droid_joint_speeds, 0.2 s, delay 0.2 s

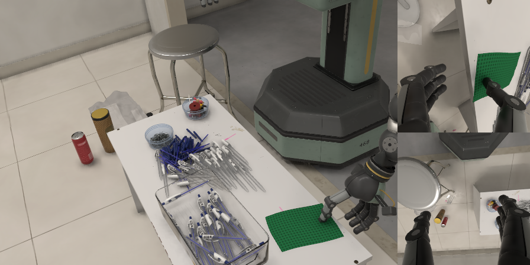R joints 144 24 -117 112 -70 44 84, 442 -105 722, 0 0 -100, 0 100 0, 126, tips 0 -75 145, 23 74 147, 0 74 147, -23 74 147. L joints 85 87 -114 71 -35 21 -112, 488 681 393, 48 -12 -87, 84 -23 49, 71, tips 0 46 145, 23 -42 147, 0 -42 147, -23 -41 147. Torso joints 288. Camera 977 1179 1209, -26 -75 -61, -90 42 -14

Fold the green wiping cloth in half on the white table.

[0.00, 0.00, 0.00, 0.00, 0.00, 0.00, 0.00, 0.00, 0.000, 0.000, 0.000, 0.000, 0.000, 0.000, 0.000, 0.000, 0.000, 0.000, 0.000, 0.000, -0.07, 0.27, -0.08, 0.57, 0.39, -0.54, 0.45, 0.56, 0.000, 0.000, 0.000, 0.000, 0.000, 0.000, 0.000, 0.000, 0.000, 0.000, 0.000, 0.000, 0.000]
